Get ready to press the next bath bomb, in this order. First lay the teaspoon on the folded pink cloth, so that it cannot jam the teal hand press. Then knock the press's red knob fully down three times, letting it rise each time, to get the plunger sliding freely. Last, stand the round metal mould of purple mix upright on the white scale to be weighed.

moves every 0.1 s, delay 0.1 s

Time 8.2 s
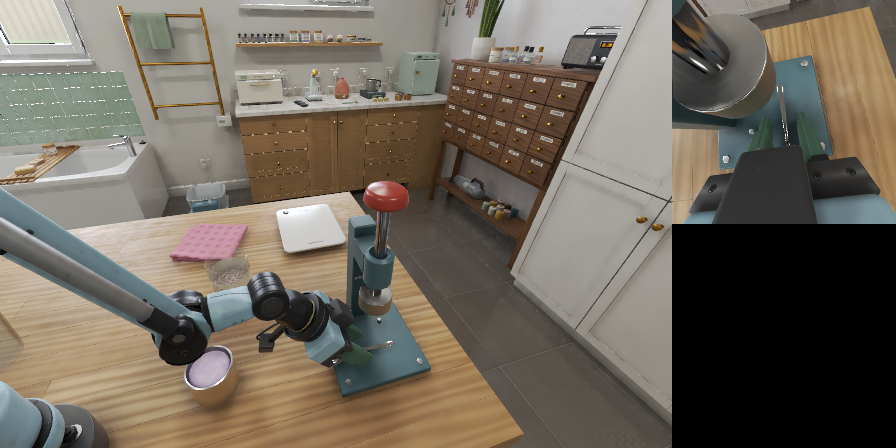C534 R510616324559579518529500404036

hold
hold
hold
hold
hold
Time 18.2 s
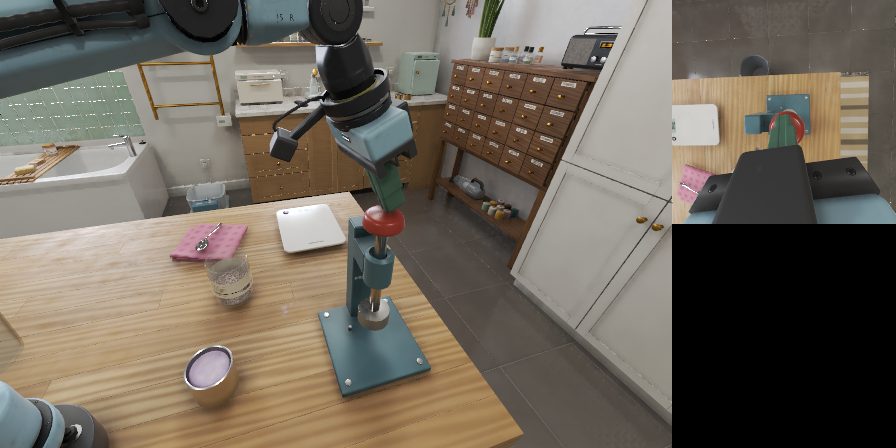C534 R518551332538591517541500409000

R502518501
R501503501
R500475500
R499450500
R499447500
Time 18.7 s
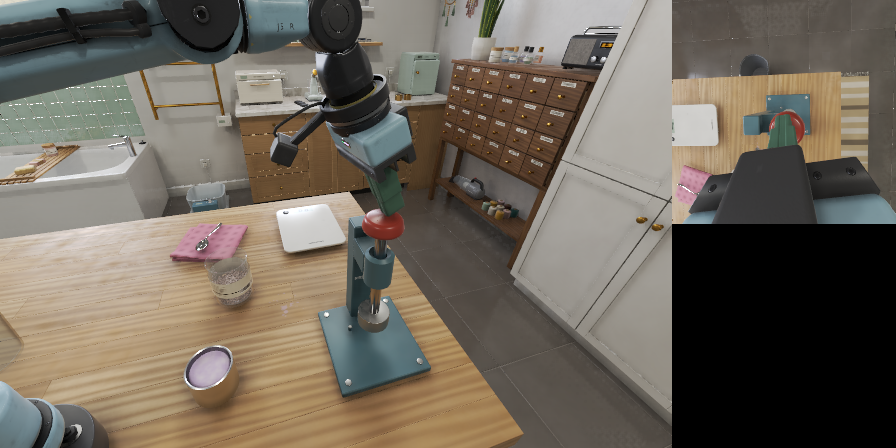C534 R518543332537591517541500409000

R499458500
R501493500
R501531501
R501552501
R501550501
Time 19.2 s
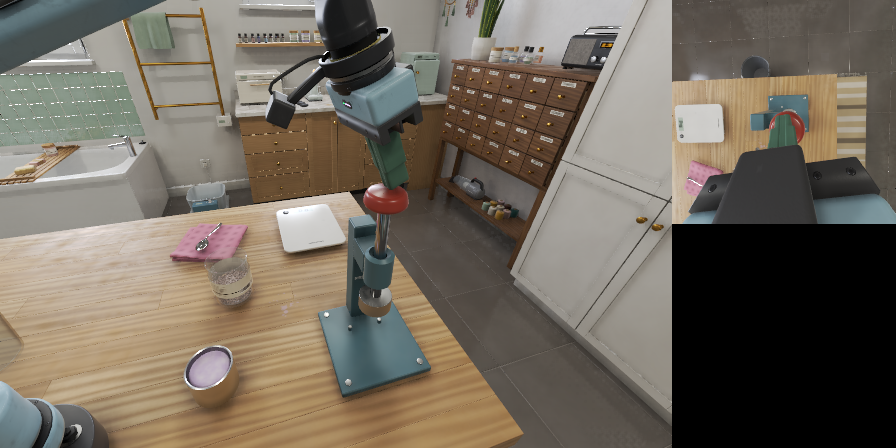C534 R518545332538591517541500409000

R501539501
R502525501
hold
R501492501
R500464500
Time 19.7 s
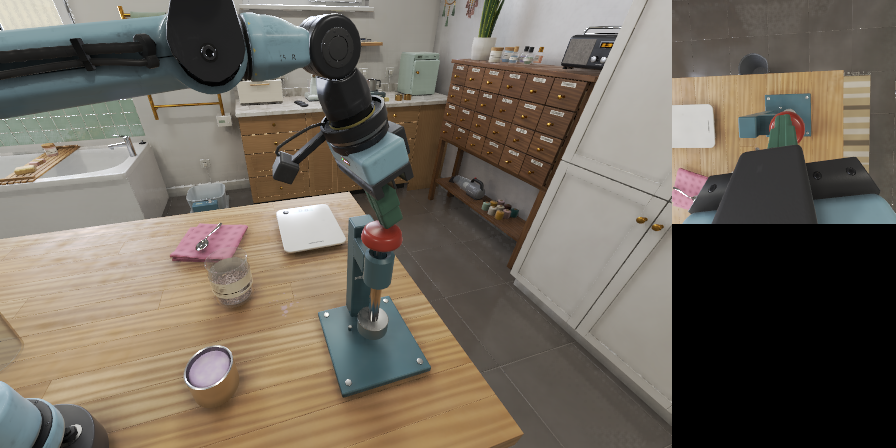C534 R518552332538591517541500409000

R499446500
R499450500
R500464500
R500481500
R500493500
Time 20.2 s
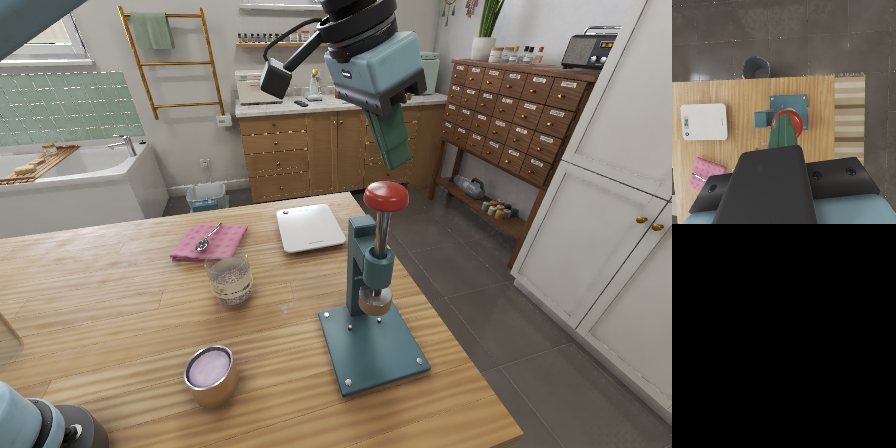C534 R518531332537591516541500409000

hold
hold
R492504495500496500540
R482510488500492501540
R471518483500488501540
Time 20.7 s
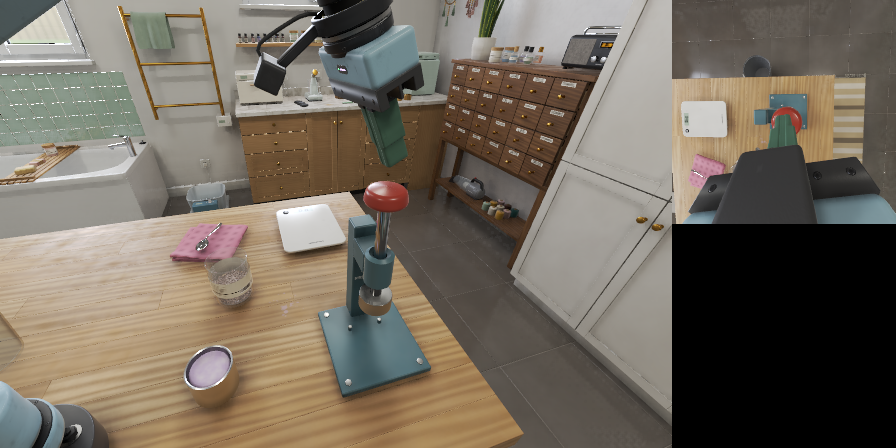C534 R515533330536591519546500411000

R464524480500484501540
R460529480499482501540
R459531482499482501540
R459533484499482501540
R459534486499482502536
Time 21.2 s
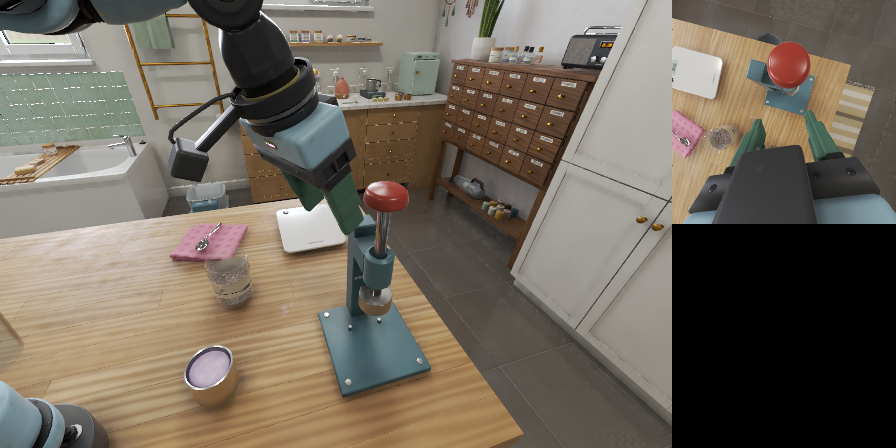C534 R494548320528592528571500430073

R459536487499482502500
R460536487499482501500
R460537488498482501500
R461538489498482501500
R461538489498482501500
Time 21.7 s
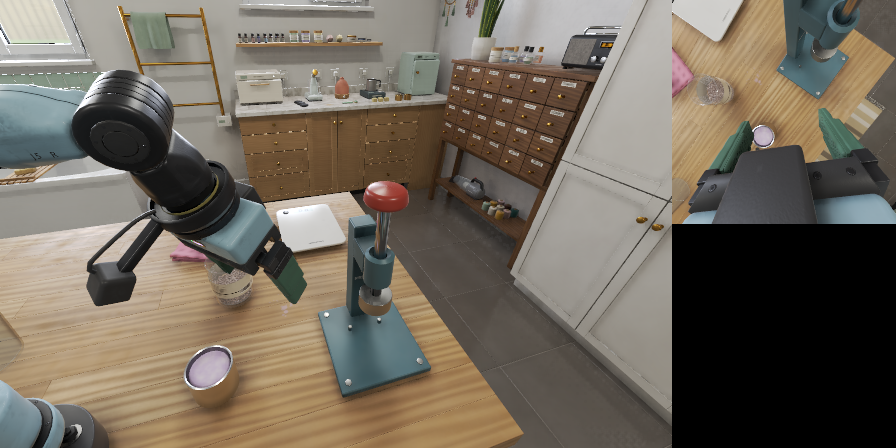C534 R473568314516593534590500457094

R462539489499482501500
R463540491499482501500
R465542492498482501500
R470544494498482501500
R478543497499484500500
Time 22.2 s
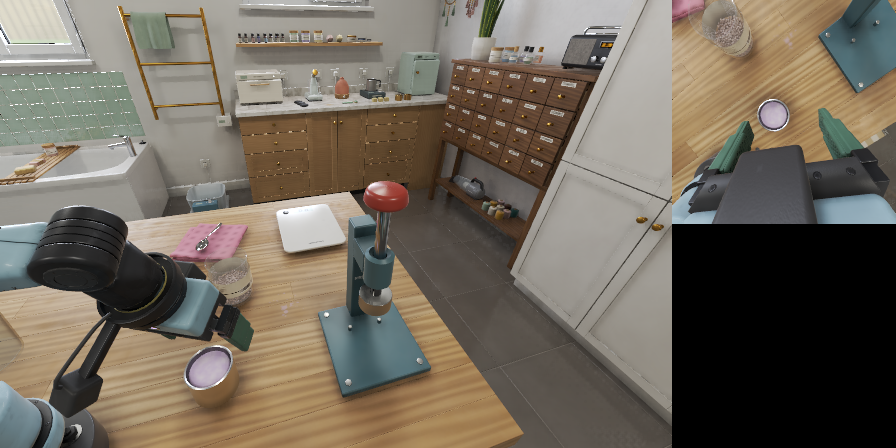C534 R454590310504594535599500489094

R488534500499491500500
R495523502
R499511501
R500503500500500500500
hold
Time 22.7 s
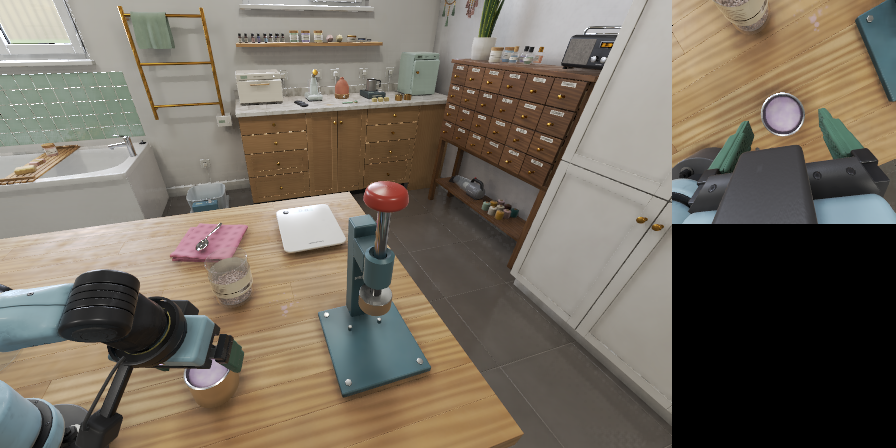C534 R450601310501594534600500498094

hold
R499508503
R498518507
R499526508
R500530507
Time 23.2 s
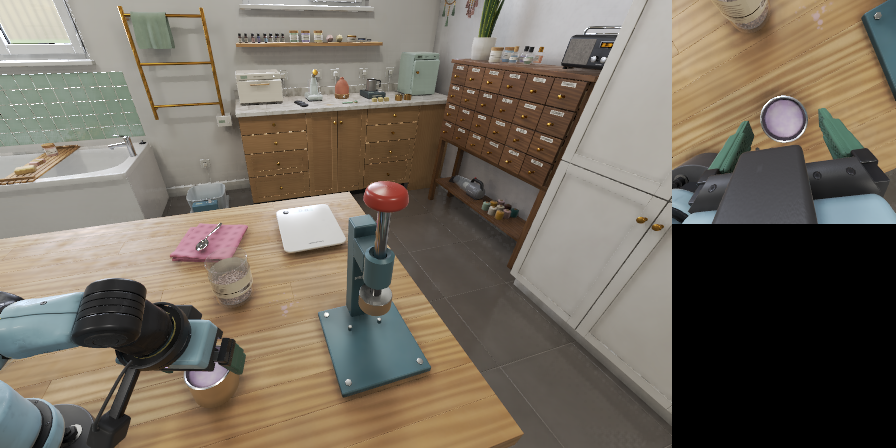C534 R450608312501594534600500498094

R500526505
R499519503
R499510501
hold
R500501500
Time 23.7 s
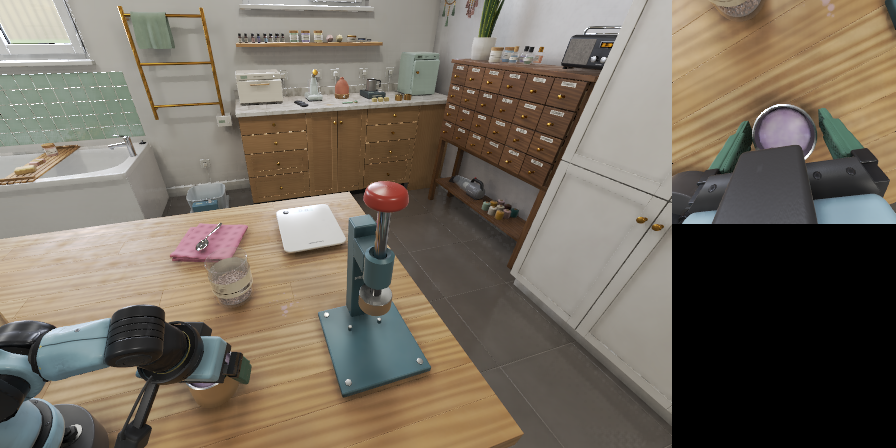C534 R450617314501594534600500498094

R500500500500500501460
R500500500500500500460
R500500500500500500460
R500500500500500500460
R500500500500500500460
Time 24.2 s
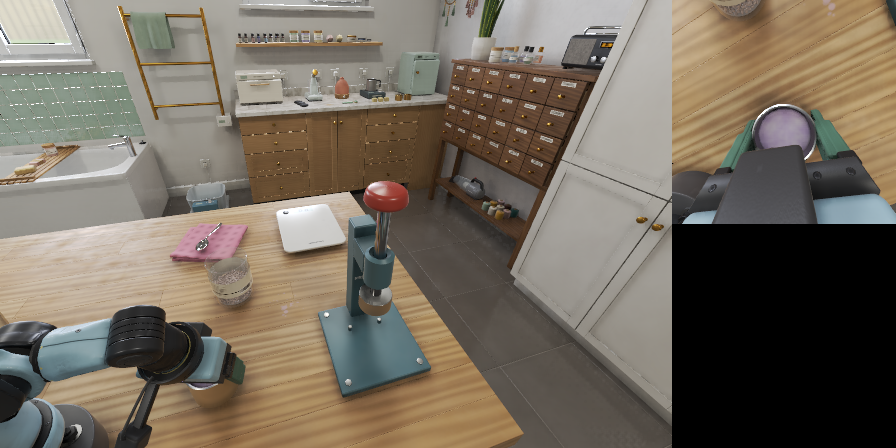C534 R450617314501594534600500498072

R500500500500500500490
R500500500500500500490
R500500500500500500490
hold
hold
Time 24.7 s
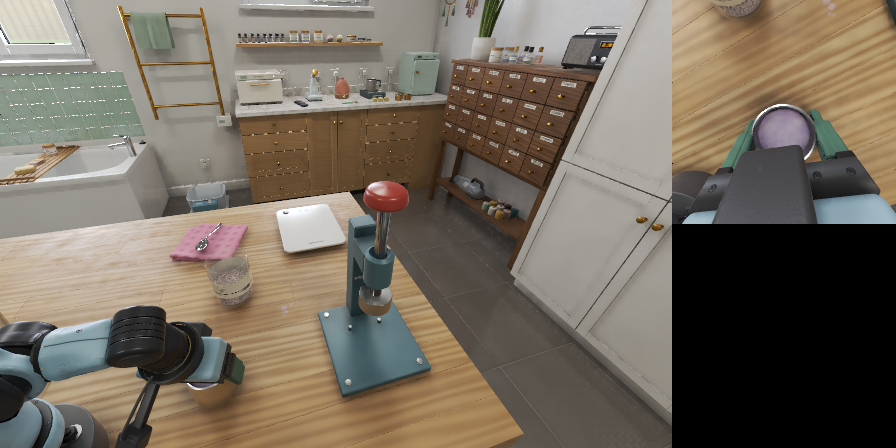C534 R450617314501594534600500498072

hold
hold
R502488501
R504476502
R503471503
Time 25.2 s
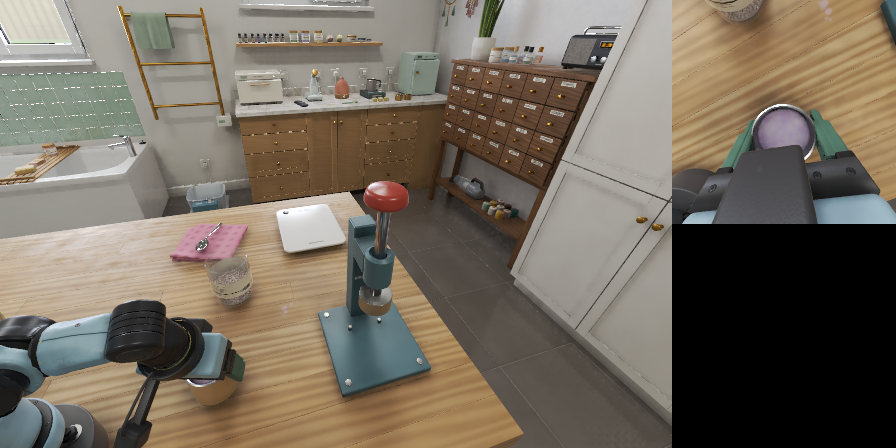C534 R451612314501594534600500498072

R503471503
R502481502
hold
hold
hold
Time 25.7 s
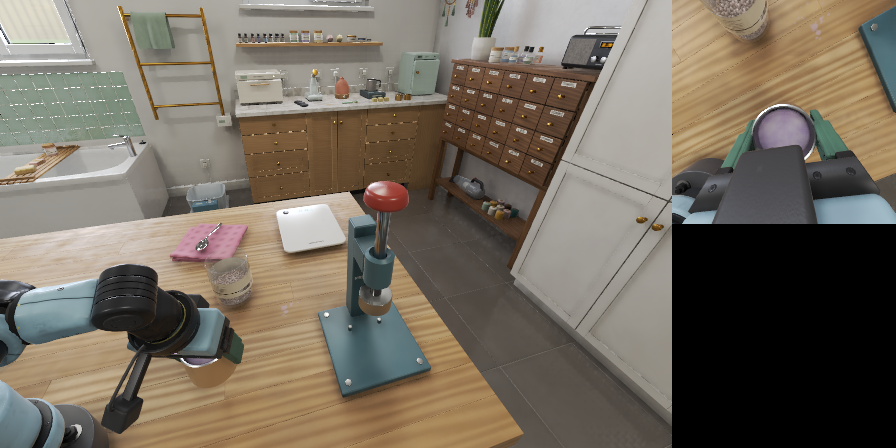C534 R451604315501594534600500498072

hold
hold
R504490504
R509480510500501500500
R514474521500503500500
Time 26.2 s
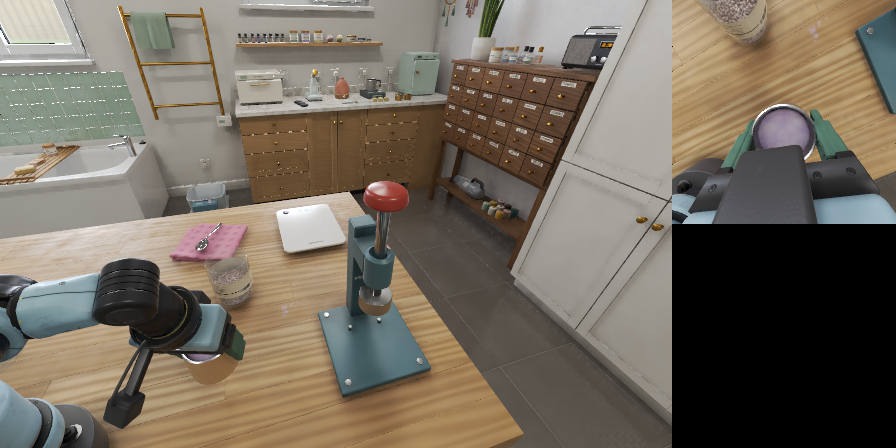C534 R453600317501594534600500497072

R518474533500505500500
R520478542500506500500
R520482547501506500500
R518487549501506500500
R517491551501507500500
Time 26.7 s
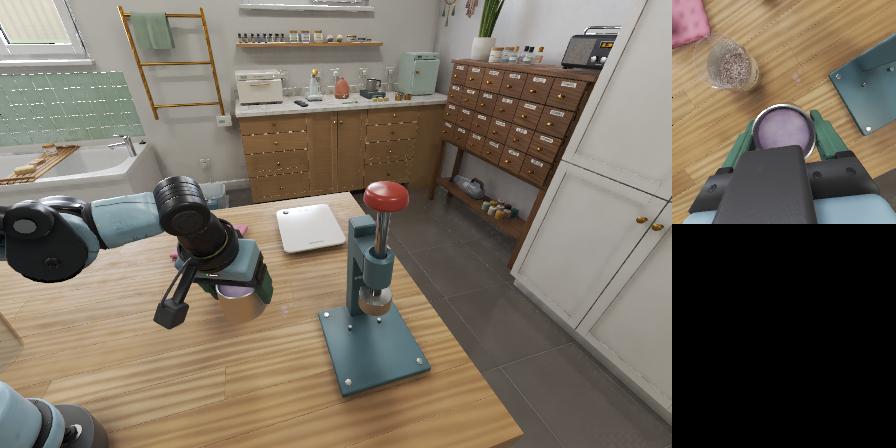C534 R463590338504594533599500487072

R516494552501507500500
R515496552501506500500
R514498552501506500500
R514499553500507500500
R513500552500507500500
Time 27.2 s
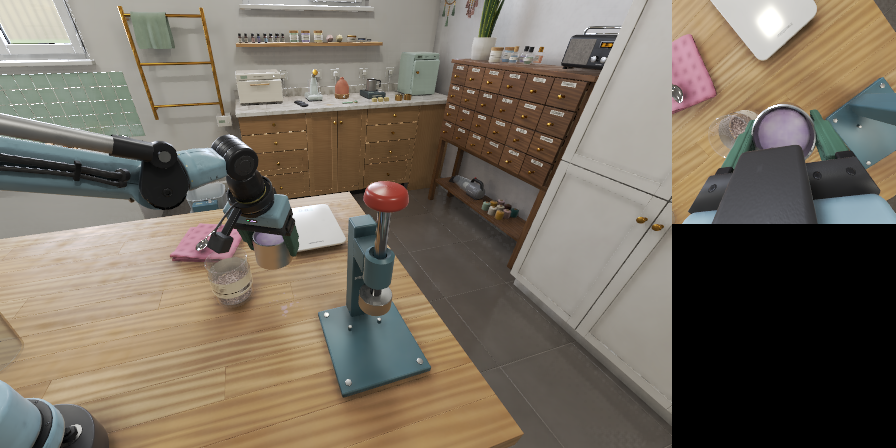C534 R471588366508594533597500475072

R512502553501506499500
R511504553501506499500
R511505553500506500500
R511507552501506500500
R510510552501507500500
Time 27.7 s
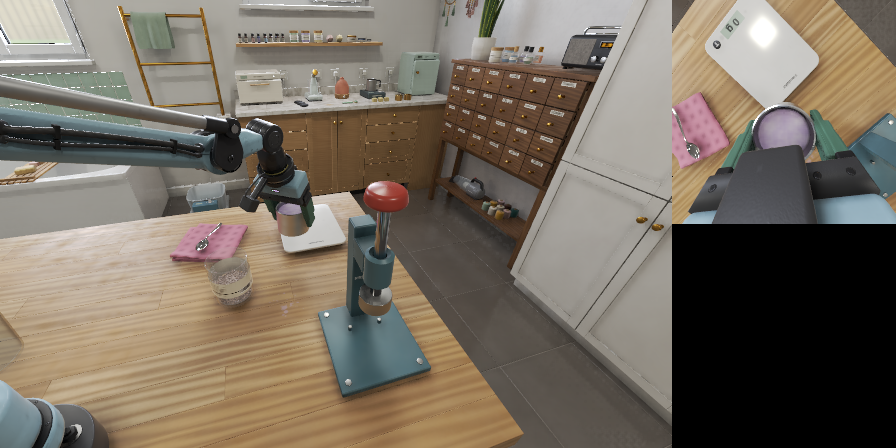C534 R477590394512594532593500464072

R509514551501507500500
R508518549500506500500
R508525545500506500500
R507531538501506499500
R505532526501504499500
